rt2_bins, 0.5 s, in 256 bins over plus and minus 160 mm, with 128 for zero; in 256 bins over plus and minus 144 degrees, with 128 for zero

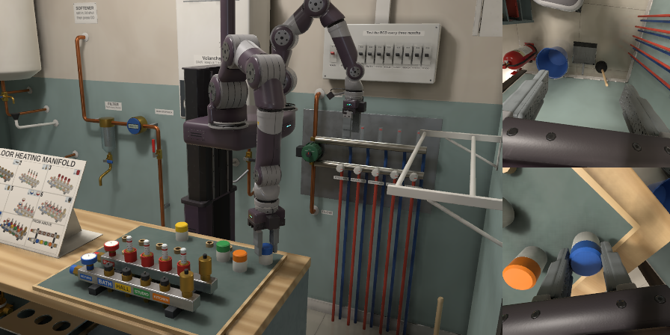R 285 -346 914, 0 0 -100, 56 83 0, 39. L 324 257 1153, 0 0 -100, 0 100 0, 94. Base. Camera 847 -1416 1505, -48 83 -28, 87 50 0

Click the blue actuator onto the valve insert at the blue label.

0 127 127 144 128 128 128 177 128 128 128 128 128 128 0 128 128 128
